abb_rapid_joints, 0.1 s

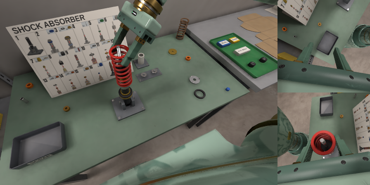R joints 118 50 -98 111 -67 70 -68, 438 -85 315, -14 66 -74, 98 20 -1, 58. L joints 139 72 -106 106 -96 109 -72, 454 327 365, 11 -33 -94, -96 -29 -1, 56. Torso joints 263. Camera 162 -27 545, 50 -21 -84, -39 -92 0
T_ROB_R: MoveAbsJ [117.5,49.6,-98.2,111.5,-67.1,70.3,-67.8], vmax, fine, tool0;
T_ROB_R: g_MoveTo 57.8;
T_ROB_L: MoveAbsJ [138.8,71.8,-106.1,105.8,-95.8,108.9,-71.7], vmax, fine, tool0;
T_ROB_L: g_MoveTo 56.3;
Set_torso [263.3];

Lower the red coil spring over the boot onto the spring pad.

T_ROB_R: MoveAbsJ [116.8,49.6,-98.5,111.5,-67.3,69.8,-68.0], vmax, fine, tool0;
T_ROB_R: g_MoveTo 47.8;
T_ROB_L: MoveAbsJ [138.6,71.7,-106.2,105.5,-95.8,108.8,-71.8], vmax, fine, tool0;
